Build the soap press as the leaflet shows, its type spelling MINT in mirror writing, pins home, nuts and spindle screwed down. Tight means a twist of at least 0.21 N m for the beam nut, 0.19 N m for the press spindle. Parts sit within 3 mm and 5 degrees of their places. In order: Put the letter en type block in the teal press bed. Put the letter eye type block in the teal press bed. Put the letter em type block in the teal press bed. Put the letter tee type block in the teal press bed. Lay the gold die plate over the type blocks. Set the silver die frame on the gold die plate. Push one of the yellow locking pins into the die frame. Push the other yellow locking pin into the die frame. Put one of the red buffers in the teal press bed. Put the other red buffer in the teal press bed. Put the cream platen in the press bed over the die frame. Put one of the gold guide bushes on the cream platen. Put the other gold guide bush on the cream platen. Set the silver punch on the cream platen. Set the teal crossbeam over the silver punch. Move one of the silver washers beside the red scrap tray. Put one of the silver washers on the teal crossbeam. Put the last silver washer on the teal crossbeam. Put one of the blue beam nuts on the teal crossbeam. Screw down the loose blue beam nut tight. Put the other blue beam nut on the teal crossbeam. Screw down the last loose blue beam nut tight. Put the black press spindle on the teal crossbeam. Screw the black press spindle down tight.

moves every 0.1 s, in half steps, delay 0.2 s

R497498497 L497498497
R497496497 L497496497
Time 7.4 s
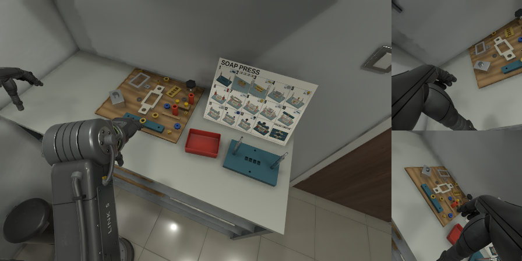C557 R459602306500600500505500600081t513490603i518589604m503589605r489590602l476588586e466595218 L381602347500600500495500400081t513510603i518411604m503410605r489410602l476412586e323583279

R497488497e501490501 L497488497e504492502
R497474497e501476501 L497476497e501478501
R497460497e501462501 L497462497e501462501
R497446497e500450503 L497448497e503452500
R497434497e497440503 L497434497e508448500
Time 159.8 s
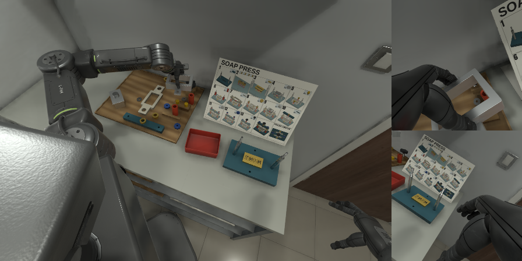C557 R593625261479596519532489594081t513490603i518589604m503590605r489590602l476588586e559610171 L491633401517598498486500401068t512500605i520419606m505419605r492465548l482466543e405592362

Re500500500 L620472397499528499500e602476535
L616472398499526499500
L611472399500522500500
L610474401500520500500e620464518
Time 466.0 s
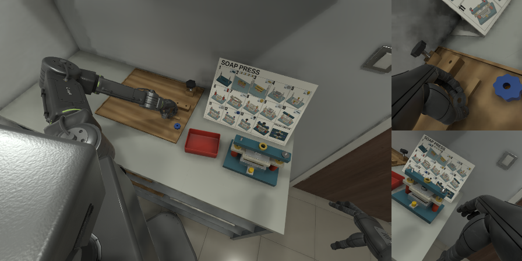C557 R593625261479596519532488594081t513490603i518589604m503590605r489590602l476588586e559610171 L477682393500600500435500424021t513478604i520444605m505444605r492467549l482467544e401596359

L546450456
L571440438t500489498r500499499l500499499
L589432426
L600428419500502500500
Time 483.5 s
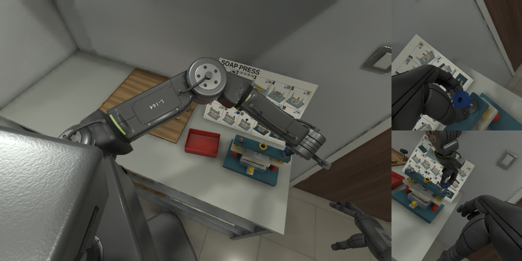C557 R593625261479596519532488594081t513490603i518589604m503590605r489590602l476588586e559610171 L590640322500600500440500420026t513480604i520441606m506441605r492464547l482465543e508574333

L497504500
L496504501
L496506501
L496506501
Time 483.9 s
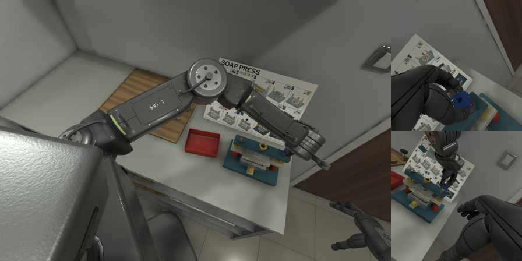C557 R593625261479596519532488594081t513490603i518589604m503590605r489590602l476588586e559610171 L590641322500600500440500420026t513480604i520441606m506441605r492464547l482465543e508575333

L497508500
L497508500
L497510500
hold
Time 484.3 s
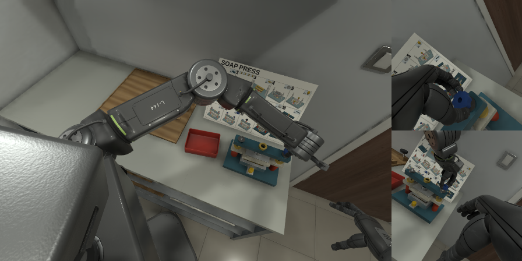C557 R593625261479596519532488594081t513490603i518589604m503590605r489590602l476588586e559610171 L590642322500600500440500420026t513480604i520441606m506441605r492464547l482465543e508575333

L496504501
Lt500486497
Lt501485496i498508498
Lt501483496i498509498m500507498
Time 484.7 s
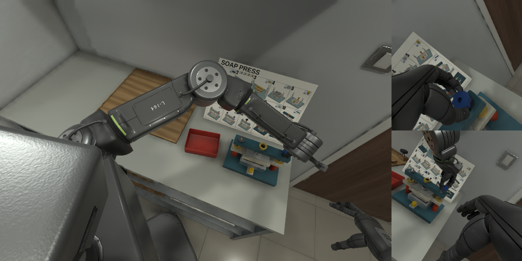C557 R593625261479596519532488594081t513490603i518589604m503590605r489590602l476588586e559610171 L590643322500600500440500420026t513480604i520441606m506441605r492464547l482465543e508576333

Lt501482495i498510498
hold
L497502500500520500500t502479494i499511497m499509497
L497502500500562500500i499512497
L497502500500602500500m500510497
L496502501499630501500t502479493
L496504501500640500500e449528571
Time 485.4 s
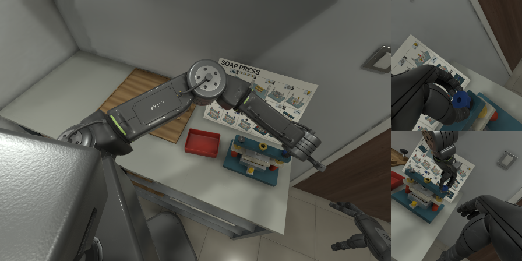C557 R593625261479596519532488594081t513490603i518589604m503590605r489590602l476588586e559610171 L590644322500600500432500426025t512479604i520441605m505441605r492464547l482465543e507576335

L497504500499642499500
L497502500499640496500
L497502500499640496500
L497502503499640496500
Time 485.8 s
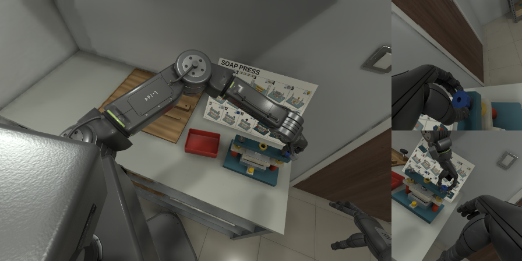C557 R593625261479596519532488594081t513490603i518589604m503590605r489590602l476588586e559610171 L590644322498600500401498487025t512479604i520441605m506441605r492464547l482465543e499579346

L499504501497644497500
L497504500494632497500t501486496i498508498m500507498
L496504498494592497500t499497500i499502500m500501500
L494504497494534497500t497500500i500499500m500499500
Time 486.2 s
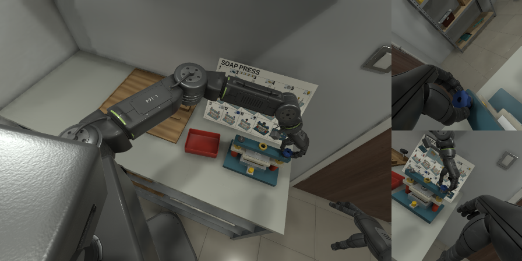C557 R593625261479596519532488594081t513490603i518589604m503590605r489590602l476588586e559610171 L590644322498600503418497558025t514479604i521441605m506442605r492464547l482465543e500592347

L496502498499464499500t498501500m500498500e474490530
L496500501500408500500t498500499i500498500m500497500
L494498500499378499500t499501499i500497500m500497500
L492496497497366497500t500506500i500493500m500493500r500500501l500500501e465410533
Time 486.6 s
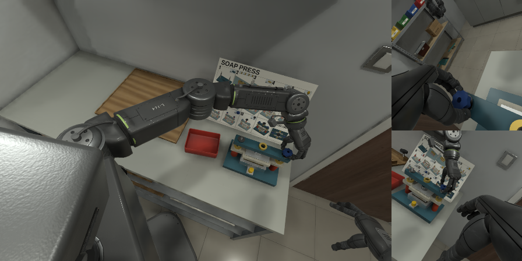C557 R594626261479596519532488594081t513490603i518589604m503590605r489590602l476588586e559610171 L590644322500600501439499580029t513482605i520440606m506441605r492464547l482465543e504596341

L492496494497366494500t500507500i500493499r500503503l501502502
L494498494496364496500r500502505l500502504
L496498496499360496500i500499500r500501503l500501503
L499496501499354496500t501501500r500500502l500500502
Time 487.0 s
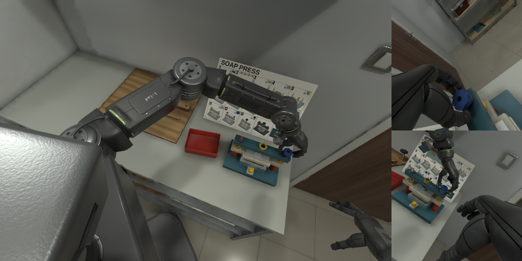C557 R593625261479596519532488594081t513490603i518589604m503590605r489590602l476588586e559610171 L590644323498600502403498524040t512486604i520434605m506434605r492465548l482466544e498584348

L500494503502350496500r500499503l500499503
L500494503503348497500r500500504
L499496501504348499500l500500501e572522387
L496500498503350500500t500498500i499502500m500502500l501501501e574524363
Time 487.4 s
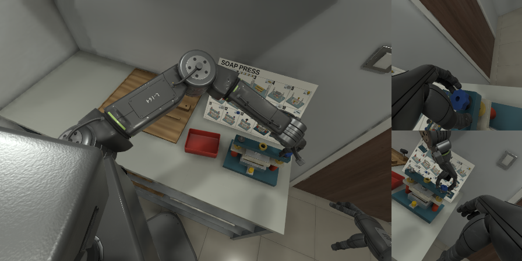C557 R593625261479596519532488594081t513490603i518589604m503590605r489590602l476588586e559610171 L590644322498600499413498451044t513489604i520432605m506433605r492466552l482467547e503576340

L493498496503386500500t500493500i499508500m500507500
L493496493503438500500t500488500i500512500m500512500
L494494494503510500500t500489500i500512500m500512500l500500501
L494498500500572500500t500494501i500506500m500505500
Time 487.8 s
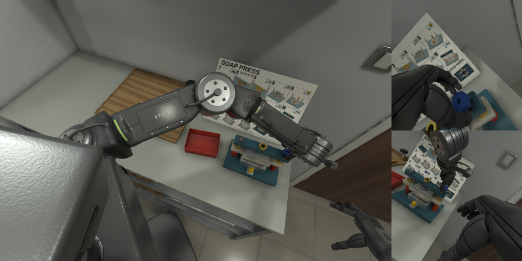C557 R594625261479596519532488594081t513490603i518589604m503590605r489590602l476588586e559610171 L590645323500600499472499404039t513487604i520435605m506435605r492466555l482467549e513578323

L494500500500616500500t500496499i499503499m499503498e448488602
L494500500499638501500t501487497i499506498m499505497r500500498l500500498e433508621
L496498498500648500500t501479493i499510496m499508496
L496498498499652499500i499511497r500500497l501500498
